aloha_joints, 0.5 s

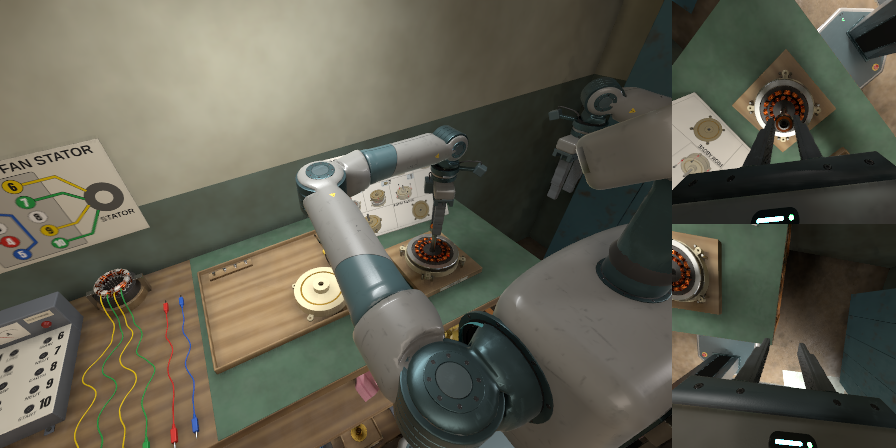R joints 98 85 -78 126 -77 106 -137, 398 -469 223, 0 0 -100, 0 -100 0, 52. L joints 95 0 -89 93 -85 90 -32, 513 -138 154, 0 0 -100, -82 58 0, 33. Torso joints 655. Base. Camera -31 391 775, 72 -29 -63, -43 -90 -8
[1.662, -0.008, -1.556, 1.621, -1.482, 1.574, -0.553, 0.26, 1.717, 1.485, -1.363, 2.205, -1.348, 1.845, -2.391, 0.40, 0.655, 0.000, 0.000, 0.000]

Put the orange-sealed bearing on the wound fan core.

[1.653, -0.008, -1.563, 1.621, -1.491, 1.567, -0.554, 0.22, 1.717, 1.486, -1.363, 2.205, -1.348, 1.845, -2.391, 0.40, 0.655, 0.000, 0.000, 0.000]
